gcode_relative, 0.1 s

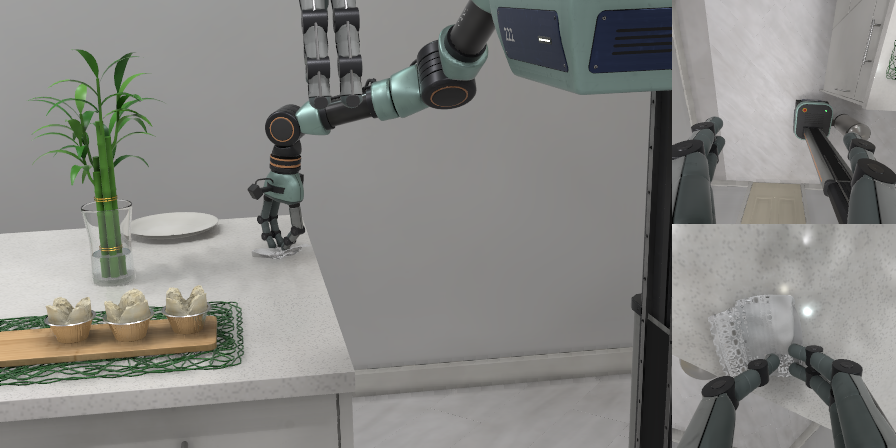R 408 -644 931, 10 -10 -99, 63 -76 14, 9, tips 0 -13 145, 12 13 147, -12 13 147. L 411 361 1343, 0 0 -100, 0 -100 0, 126, tips 0 75 145, 12 -74 147, -12 -74 147. Camera 485 1097 1415, -10 -96 -25, -99 12 -4

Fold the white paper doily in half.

T1 G91 G1 X-0.1 Y0.0 Z-1.4 A0.0 B0.0 C0.0 S8.0
